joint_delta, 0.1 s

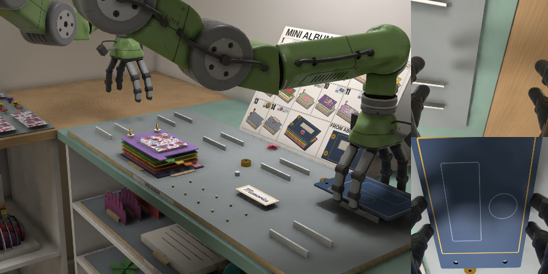R joints 15 21 26 48 142 114 -52, 578 -334 852, 0 0 -100, -100 1 0, 111, tips 19 -64 148, 18 63 148, -18 63 148, -18 -64 148. L joints 29 11 34 58 46 -128 -67, 504 434 888, 0 0 -100, -12 99 0, 122, tips 18 69 147, 18 -69 147, -18 -69 147, -18 69 147. Torso joints 782. Base. Camera -225 -936 1277, 55 77 -32, 81 -58 1

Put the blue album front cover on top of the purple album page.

R473437568548448583479485t500511502i500482503m500482503r500520503 L500499500501500500500499t500500500i500500500m500500500r500499500 B500500500
